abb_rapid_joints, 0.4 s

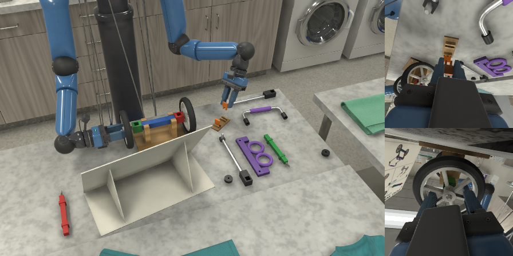R joints 9 12 57 85 -102 48, 456 -52 86, -8 100 0, -94 -7 -34, 61. L joints 42 1 107 30 -109 94, 409 373 88, 28 -38 -88, 80 60 0, 23. Torso joints 697. Base. Camera 1526 -85 1062, -71 20 -68, 27 96 0
T_ROB_R: MoveAbsJ [8.5,12.4,56.7,85.2,-102.0,48.5], vmax, fine, tool0;
T_ROB_R: g_MoveTo 60.8;
T_ROB_L: MoveAbsJ [42.2,1.4,107.1,29.8,-108.6,93.9], vmax, fine, tool0;
T_ROB_L: g_MoveTo 22.8;
Set_torso [697.0];
Set_base [0.0,0.0,0.0];

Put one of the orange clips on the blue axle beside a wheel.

T_ROB_R: MoveAbsJ [7.7,12.0,57.3,85.7,-101.2,48.8], vmax, fine, tool0;
T_ROB_R: g_MoveTo 45.0;
T_ROB_L: g_MoveTo 10.2;
Set_base [0.0,-0.1,0.0];
